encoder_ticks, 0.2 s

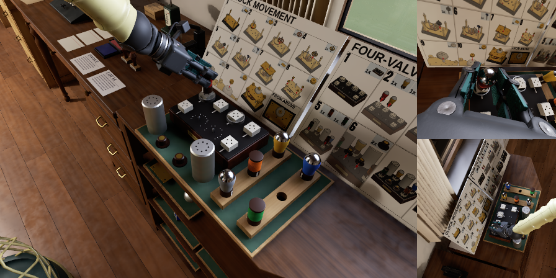R joints 135 -8 18 99 72 28 126, 906 -26 145, 72 -14 -68, -20 -98 -1, 35. Torso joints 580. Camera 553 -599 596, 37 58 -73, 84 -54 -1
3582,1956,2256,3169,2868,2368,3485,35,580

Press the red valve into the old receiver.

3580,1955,2255,3169,2871,2367,3482,0,580
